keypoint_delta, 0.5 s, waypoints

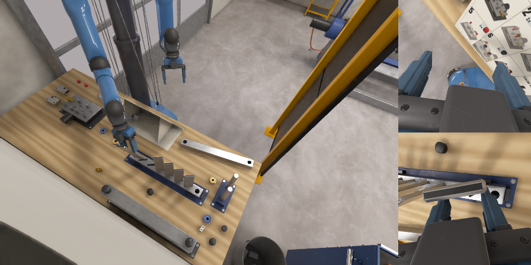R -264 874 447, 19 90 -38, -92 30 25, 47. L -69 750 812, 8 93 -37, -98 1 -18, 94. Base. Camera 1884, 7 84 54, 100 -9 0

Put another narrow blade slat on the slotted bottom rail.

R592517515464506490480471449 L500500500 B500500500
